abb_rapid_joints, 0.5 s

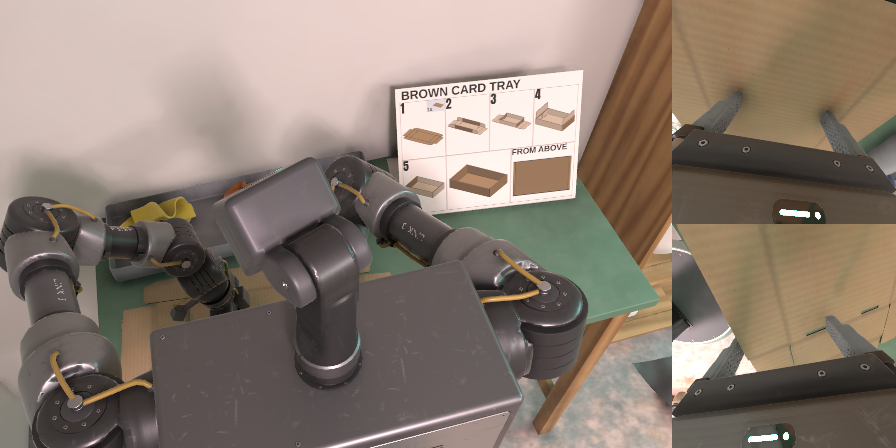R joints 76 -16 -137 117 -74 -43 -35, 316 -60 12, 34 -3 -94, 94 -8 34, 110. L joints 81 19 -125 98 -40 -9 69, 445 99 17, -3 -25 -97, 99 -11 0, 110. Torso joints 873. Base. Camera -244 54 1203, 59 -14 -79, -25 -97 -2
T_ROB_R: MoveAbsJ [76.2,-16.2,-137.3,116.9,-73.9,-43.5,-34.6], vmax, fine, tool0;
T_ROB_R: g_MoveTo 110.0;
T_ROB_L: MoveAbsJ [80.6,18.8,-124.5,98.3,-39.6,-8.8,68.8], vmax, fine, tool0;
T_ROB_L: g_MoveTo 110.0;
Set_torso [873.3];
Set_base [0.0,0.0,0.0];

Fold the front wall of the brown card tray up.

T_ROB_R: MoveAbsJ [77.6,-16.1,-136.6,118.3,-74.5,-42.8,-33.7], vmax, fine, tool0;
T_ROB_L: MoveAbsJ [79.7,18.6,-124.8,97.3,-38.9,-8.9,68.1], vmax, fine, tool0;
Set_base [0.1,0.0,0.0];
